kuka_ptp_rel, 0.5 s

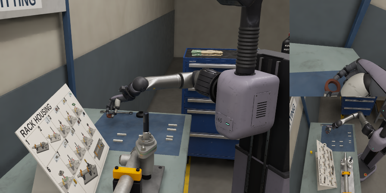R joints 112 124 67 122 44 58 -85, 365 -499 51, 51 14 -85, 27 -96 0, 17, tips 13 17 104, 13 57 105, 6 37 56, -8 35 49. Torso joints 736. Base. Camera 782 759 572, -41 -86 -31, -90 43 -1

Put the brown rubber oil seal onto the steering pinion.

PTP_REL {A1 1.17, A2 -2.90, A3 9.91, A4 6.58, A5 8.95, A6 9.73, A7 -3.21}
GRIP(2.4)
